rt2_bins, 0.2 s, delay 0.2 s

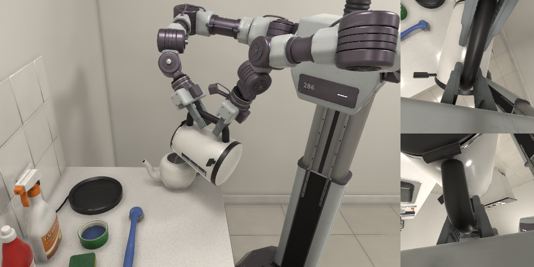R 389 -251 292, -5 69 -72, -100 -9 -2, 24. L 383 -212 284, 2 -44 -90, -100 -9 2, 23. Camera 1037 280 740, -66 -57 -49, -67 74 5

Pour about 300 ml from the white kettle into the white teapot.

0 128 128 128 128 128 128 255 128 128 128 128 128 128 255
